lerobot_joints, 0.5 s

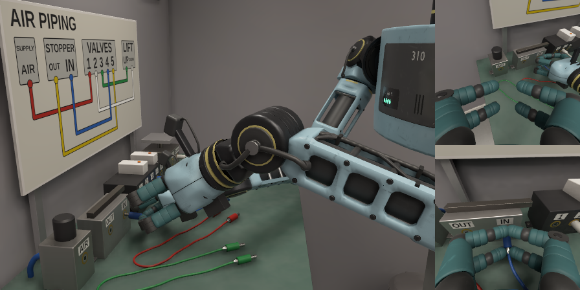R joints 31 -10 -39 69 -48 -69 159, 648 -46 54, 85 -33 -41, -36 -93 0, 0, tips 19 -4 109, 19 6 110, -19 10 111, -19 -9 109. L joints 37 50 -35 106 63 -51 88, 599 172 152, 65 -50 -57, -61 -79 1, 22, tips 19 19 109, 19 -19 109, -19 -19 109, -19 19 109. Torso joints 705. Base. Camera 561 695 380, -11 -96 -25, -99 11 0
{"right_j1.pos": 30.6, "right_j2.pos": -10.4, "right_j3.pos": -39.1, "right_j4.pos": 68.7, "right_j5.pos": -48.1, "right_j6.pos": -68.6, "right_j7.pos": 159.4, "right_grip.pos": 0, "right_thumb_x.pos": 18.6, "right_thumb_y.pos": -3.6, "right_thumb_z.pos": 109.5, "right_index_x.pos": 18.6, "right_index_y.pos": 5.8, "right_index_z.pos": 110.1, "right_middle_x.pos": -18.6, "right_middle_y.pos": 9.9, "right_middle_z.pos": 110.5, "right_ring_x.pos": -18.6, "right_ring_y.pos": -9.2, "right_ring_z.pos": 109.2, "left_j1.pos": 37.0, "left_j2.pos": 50.1, "left_j3.pos": -34.9, "left_j4.pos": 106.4, "left_j5.pos": 63.5, "left_j6.pos": -51.4, "left_j7.pos": 88.5, "left_grip.pos": 20, "left_thumb_x.pos": 18.6, "left_thumb_y.pos": 19.2, "left_thumb_z.pos": 109.1, "left_index_x.pos": 18.6, "left_index_y.pos": -18.9, "left_index_z.pos": 109.4, "left_middle_x.pos": -18.6, "left_middle_y.pos": -18.9, "left_middle_z.pos": 109.1, "left_ring_x.pos": -18.6, "left_ring_y.pos": 19.1, "left_ring_z.pos": 109.0, "t1.pos": 705.4, "forward.pos": 0.0, "left.pos": 0.0, "turn_left.pos": 0.0}

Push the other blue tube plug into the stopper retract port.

{"right_j1.pos": 33.3, "right_j2.pos": -10.8, "right_j3.pos": -37.8, "right_j4.pos": 64.7, "right_j5.pos": -47.4, "right_j6.pos": -66.5, "right_j7.pos": 159.8, "right_grip.pos": 0, "right_thumb_x.pos": 18.6, "right_thumb_y.pos": 9.1, "right_thumb_z.pos": 96.7, "right_index_x.pos": 18.6, "right_index_y.pos": -14.1, "right_index_z.pos": 90.1, "right_middle_x.pos": -18.6, "right_middle_y.pos": -11.1, "right_middle_z.pos": 89.5, "right_ring_x.pos": -18.6, "right_ring_y.pos": 10.8, "right_ring_z.pos": 91.2, "left_j1.pos": 37.3, "left_j2.pos": 49.7, "left_j3.pos": -35.2, "left_j4.pos": 105.8, "left_j5.pos": 63.4, "left_j6.pos": -51.5, "left_j7.pos": 88.2, "left_grip.pos": 20, "left_thumb_x.pos": 18.6, "left_thumb_y.pos": 19.0, "left_thumb_z.pos": 109.0, "left_index_x.pos": 18.6, "left_index_y.pos": -18.9, "left_index_z.pos": 109.3, "left_middle_x.pos": -18.6, "left_middle_y.pos": -18.8, "left_middle_z.pos": 109.1, "left_ring_x.pos": -18.6, "left_ring_y.pos": 19.7, "left_ring_z.pos": 109.4, "t1.pos": 705.4, "forward.pos": 0.1, "left.pos": 0.0, "turn_left.pos": 0.0}
